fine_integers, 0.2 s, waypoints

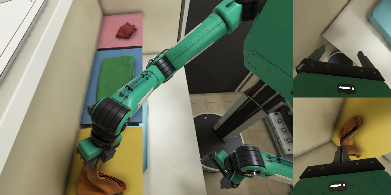R 806 -77 534, 59 12 -80, -78 -18 -60, 4. L 440 149 273, 34 -5 -94, 3 -100 6, 110. Base. Camera 661 76 1027, -19 -47 -86, -86 50 -8
80590,-7733,53410,-20260,16197,-5572,420,44018,14929,27307,30421,629,5242,11000,0,0,0

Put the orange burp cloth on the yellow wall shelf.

79903,-7865,52717,-20386,16266,-5419,262,44007,14924,27311,30431,628,5247,11000,-2,0,5
